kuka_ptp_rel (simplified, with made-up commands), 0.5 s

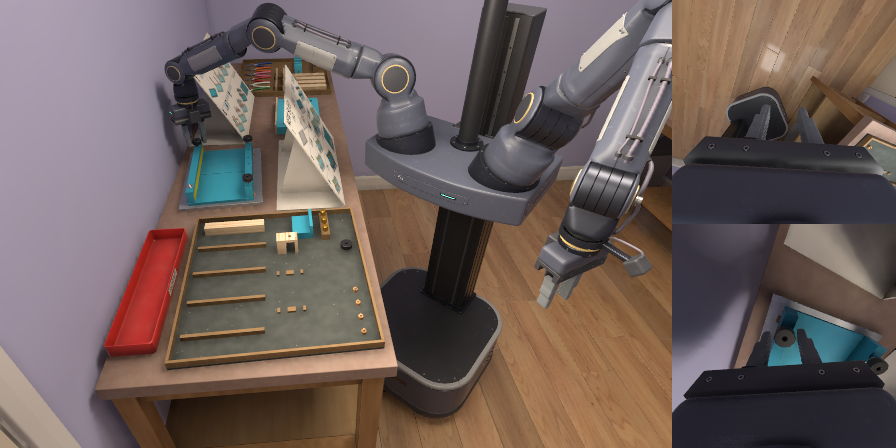R joints 48 55 -30 46 17 65 39, 357 -724 77, 0 0 -100, -96 28 -1, 37. L joints 26 21 2 113 -29 42 -118, 378 370 141, 0 0 -100, 91 -42 0, 39. Torso joints 586. Base. Camera 1025 400 713, -61 -50 -62, -64 77 0

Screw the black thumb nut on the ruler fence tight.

R: PTP_REL {A1 3.54, A2 -1.11, A3 9.57, A4 -0.38, A5 -8.83, A6 -0.13, A7 -50.05}
